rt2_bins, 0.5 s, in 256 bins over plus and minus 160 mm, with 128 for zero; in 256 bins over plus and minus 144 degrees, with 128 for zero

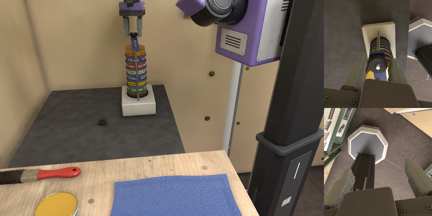R 290 -80 1126, 0 0 -100, 34 -94 0, 94. L 475 311 1088, 0 0 -100, -62 -78 0, 42. Base. Camera -528 729 1339, 76 -42 -49, -48 -88 -1

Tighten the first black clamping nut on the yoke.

0 128 128 128 128 128 128 0 128 128 128 128 128 183 141 128 128 128
